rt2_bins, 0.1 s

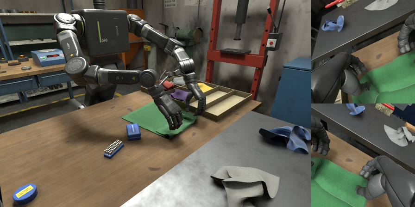R 617 -76 864, -11 23 -97, 99 0 -11, 30, tips 15 24 124, 21 69 125, 4 70 125, -12 69 122, -28 72 109. L 619 65 863, -11 -23 -97, -99 0 11, 29, tips 15 -25 124, 21 -69 125, 4 -69 125, -13 -70 122, -28 -71 109. Base. Camera 1051 -616 1272, -64 64 -42, 71 70 -2

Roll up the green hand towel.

0 122 124 129 124 120 127 175 128 128 128 128 128 128 128 128 128 128 128 128 128 128 128 121 131 129 131 120 129 176 128 128 128 128 128 128 128 128 128 128 128 128 128 128 128 128 128 128
